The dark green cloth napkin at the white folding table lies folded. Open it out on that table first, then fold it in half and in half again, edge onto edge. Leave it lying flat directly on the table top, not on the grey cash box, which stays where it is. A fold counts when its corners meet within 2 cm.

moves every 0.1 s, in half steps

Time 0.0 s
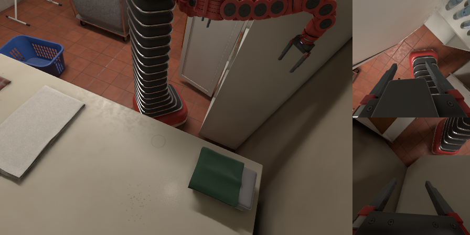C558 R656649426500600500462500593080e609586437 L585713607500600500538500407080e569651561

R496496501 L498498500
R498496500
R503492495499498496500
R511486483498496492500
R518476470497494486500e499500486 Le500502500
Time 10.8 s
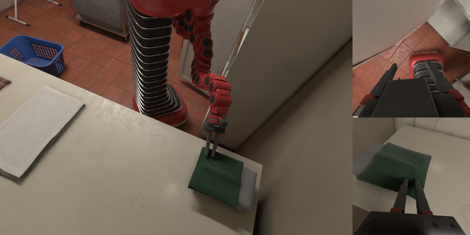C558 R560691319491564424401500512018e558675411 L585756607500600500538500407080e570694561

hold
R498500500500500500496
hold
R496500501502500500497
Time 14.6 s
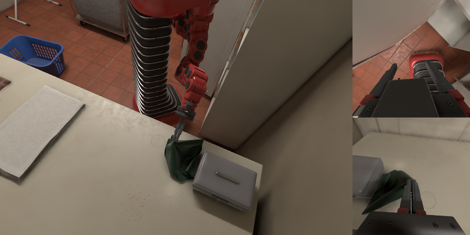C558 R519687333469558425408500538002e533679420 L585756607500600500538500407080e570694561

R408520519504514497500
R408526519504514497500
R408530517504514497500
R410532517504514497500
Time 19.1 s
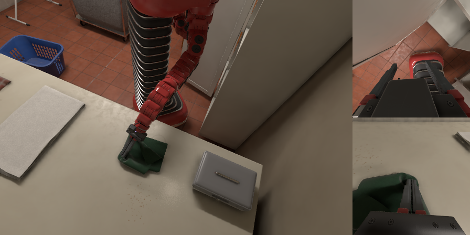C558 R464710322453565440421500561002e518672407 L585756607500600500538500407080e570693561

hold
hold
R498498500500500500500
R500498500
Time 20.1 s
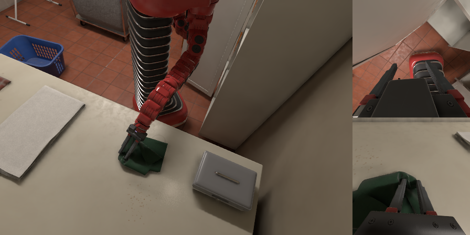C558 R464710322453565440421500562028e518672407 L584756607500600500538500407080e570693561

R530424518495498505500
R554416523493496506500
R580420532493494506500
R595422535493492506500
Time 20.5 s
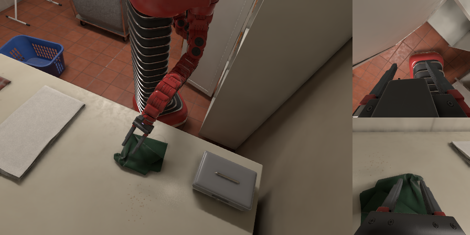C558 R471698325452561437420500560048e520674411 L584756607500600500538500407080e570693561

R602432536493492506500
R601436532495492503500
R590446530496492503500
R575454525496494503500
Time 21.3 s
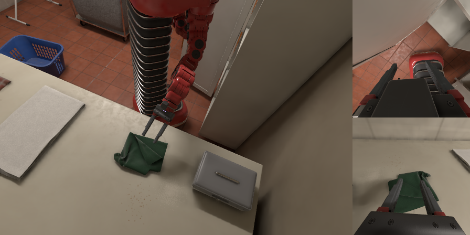C558 R492684332454557431417500555048e526677417 L585756607500600500538500407080e570693561

hold
R506518489504498497477
R513538475505494497500
R522560457509492494500
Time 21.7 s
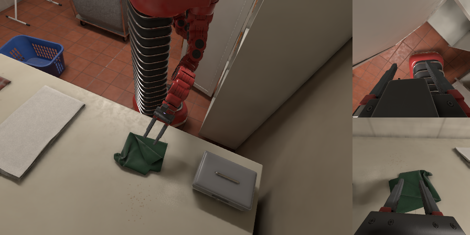C558 R494688330456559432416500554035e527677416 L585756607500600500538500407080e570693561

R527572445511490494500
R529584445512490491500
R528586449512490491500
R521584465511492492500
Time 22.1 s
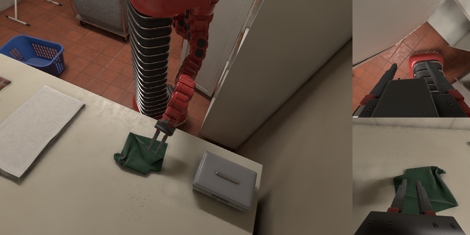C558 R498700322462565435414500550025e531676411 L585756607500600500538500407080e570693562

R512576481509496494500
R506552491505498497500
R502528498
hold
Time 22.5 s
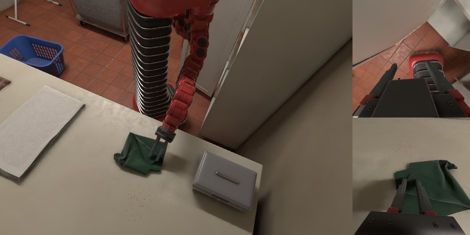C558 R499709320464568437413500549025e533678409 L585756607500600500538500407080e570693562

hold
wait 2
R498500500
R498504500
R498506500
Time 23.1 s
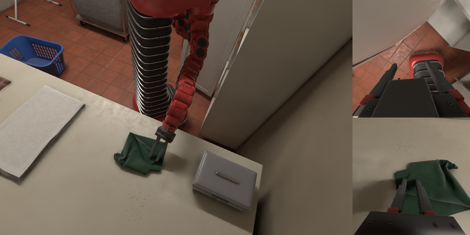C558 R499709320464568436413500549025e533678409 L585756607500600500538500407080e570693562

R498508502
R498508502
R498508502
R498508502
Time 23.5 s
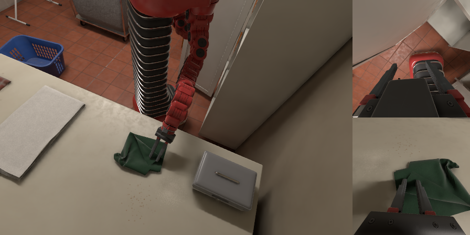C558 R499711320464568436413500549025e533679410 L585756607500600500538500407080e570693561

R498508502
R498508502
R498510500
R498510500
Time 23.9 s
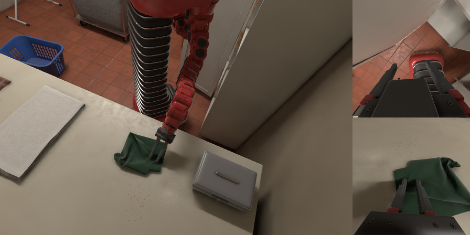C558 R499712320464568436413500549025e533680410 L585756607500600500538500407080e570693561

R498510500
R498498500
hold
R498498500
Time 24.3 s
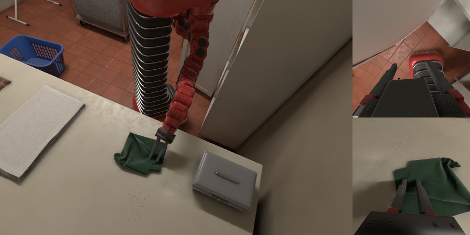C558 R499712320464568436413500549025e533680410 L585756607500600500538500407080e570693561

hold
hold
hold
R498500502
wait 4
R498500500500500500494
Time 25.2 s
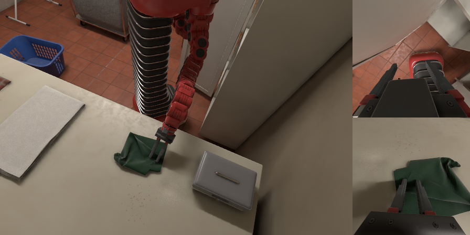C558 R499712320464568436413500549025e533680410 L585756607500600500538500407080e570693561

hold
R498500500500500500494
hold
R498500500500500498495
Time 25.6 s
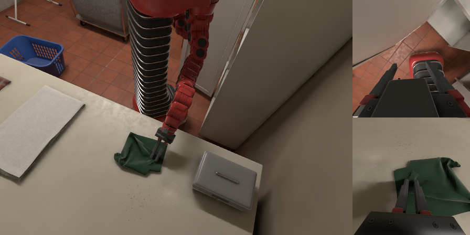C558 R499712320464568436413500549014e533680410 L585756607500600500538500407080e570693561

hold
R498500500500500500497
hold
R498500500502500500497
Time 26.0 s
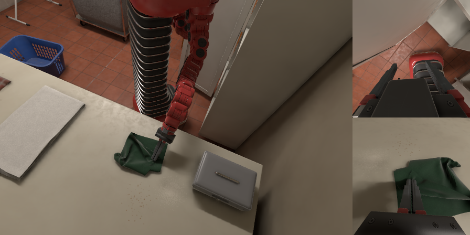C558 R499712320464568436413500549002e533680410 L585756607500600500538500407080e570693561

hold
hold
R498500502500500500504
hold
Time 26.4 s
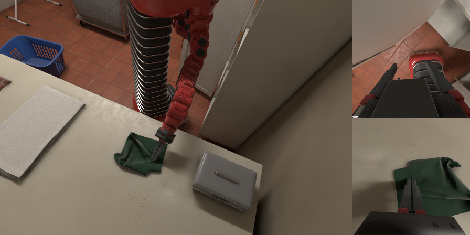C558 R499712320464568436413500549002e533680410 L585756607500600500538500407080e570693561

hold
hold
hold
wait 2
R508478500498498500500
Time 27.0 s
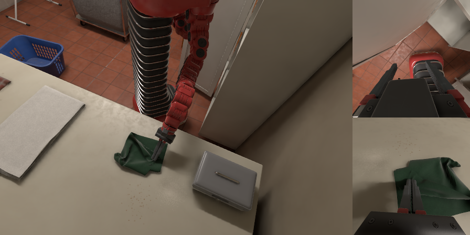C558 R499712320464568436413500549002e533680410 L585756607500600500538500407080e570693561

R523456501
R542440504494496501500
R554436505494494501500
R563444507495492503500
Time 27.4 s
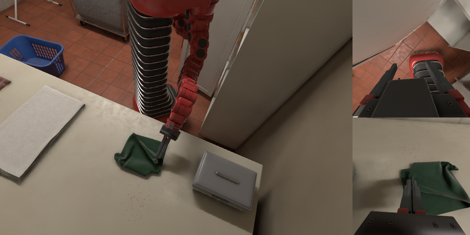C558 R505704321465566434412500547002e535679411 L585756607500600500538500407080e570693561

R565456509495492503500
R550466506
R529480504498496500500
hold
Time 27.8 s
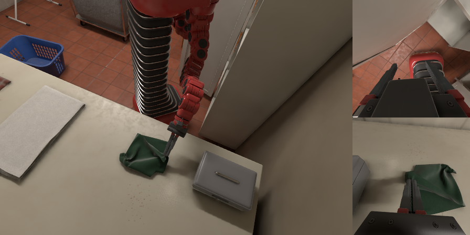C558 R512700321466565432410500544002e538679412 L585756607500600500538500407080e570693561

hold
hold
hold
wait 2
R490476519494502501500
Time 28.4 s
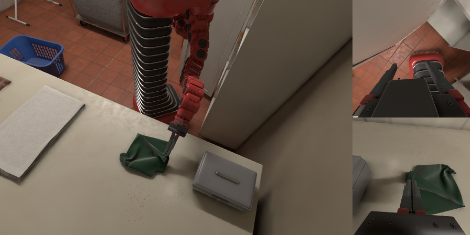C558 R513699321466565432410500544002e538678412 L585756607500600500538500407080e570693561

R482454539491504504500
R471432557487508507500
R463424565487510507500
R453424569487512507500
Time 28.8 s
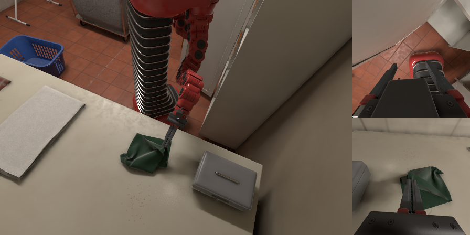C558 R510692328463560429412500547002e534680417 L585756607500600500538500407080e569693561

R441424570485514507500e458500533
R431432570488518509500e458496533
R423438569488518509500e456498532
R414444569489520508500e448492535
